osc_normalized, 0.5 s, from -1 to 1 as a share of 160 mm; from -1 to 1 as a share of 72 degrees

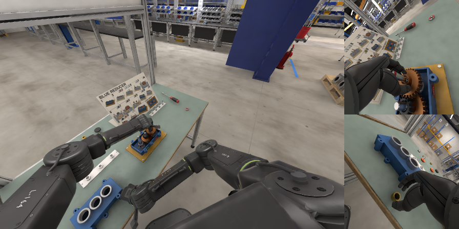R 286 122 885, 0 0 -100, 62 78 0, 36, tips 13 15 105, 20 64 105, 5 63 105, -8 34 56, -18 33 50. L 620 -54 954, 2 1 -100, -96 30 -2, 25, tips 13 -18 105, 22 -57 105, 6 -56 106, -8 -36 47, -18 -35 43. Base. Head -20 45. Camera 130 -28 1564, 66 -24 -71, -34 -94 0

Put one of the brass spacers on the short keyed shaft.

[-0.001, -0.001, -0.045, 0.005, -0.007, 0.001, 0.58, 0.001, 0.084, -0.011, -0.003, -0.058, -0.005, 0.000, -0.056, 0.000, 0.000, 0.000, -0.006, 0.003, 0.000, -0.007, -0.001, 0.049, 0.346, 0.000, 0.000, 0.004, 0.08, 0.000, 0.037, -0.001, -0.002, -0.038, 0.001, -0.003, -0.044, -0.002, 0.001, 0.003, 0.028, -0.003, 0.003, 0.023, 0.000, 0.000, 0.000, 0.000, 0.000]
